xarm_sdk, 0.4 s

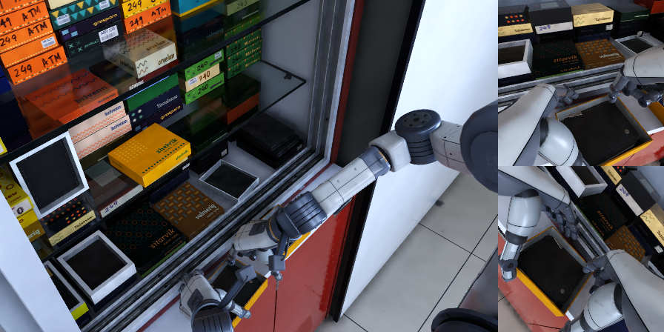R 458 26 46, -7 -2 -100, 93 35 -7, 63, tips 15 -6 125, 14 100 125, 6 43 74, -10 40 66, -21 39 60. L 469 111 36, 2 -55 -84, -100 -4 0, 96, tips 15 19 119, 21 -113 120, 4 -113 121, -13 -113 118, -28 -110 99. Camera 98 424 864, 49 -53 -69, -74 -68 -1
right.set_servo_cartesian([458.2, 25.6, 45.7, -176.1, -0.5, 110.5])
right.set_gripper_position(559)
right.move_thumb(15.0, -6.4, 124.7)
right.move_index(14.4, 100.2, 125.1)
right.move_middle(6.2, 43.3, 74.3)
right.move_ring(-9.6, 40.1, 66.2)
right.move_little(-21.5, 38.7, 59.5)
left.set_servo_cartesian([468.9, 111.3, 35.9, -179.9, -33.2, -88.0])
left.set_gripper_position(850)
left.move_thumb(15.1, 19.0, 119.1)
left.move_index(20.7, -112.9, 119.9)
left.move_middle(4.3, -113.2, 121.5)
left.move_ring(-12.9, -113.3, 118.0)
left.move_little(-27.6, -109.7, 98.5)

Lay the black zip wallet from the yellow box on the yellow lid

right.set_servo_cartesian([458.6, 25.8, 45.8, -176.2, -0.5, 110.4])
right.set_gripper_position(557)
right.move_thumb(15.0, -6.5, 124.0)
right.move_index(15.1, 100.3, 124.9)
right.move_middle(6.2, 43.4, 73.6)
right.move_ring(-9.7, 40.8, 66.0)
right.move_little(-21.0, 38.8, 58.8)
left.set_servo_cartesian([468.9, 111.4, 28.9, -179.9, -33.2, -87.9])
left.move_thumb(15.0, 18.8, 118.7)
left.move_index(20.6, -112.9, 119.9)
left.move_little(-27.7, -110.9, 97.8)
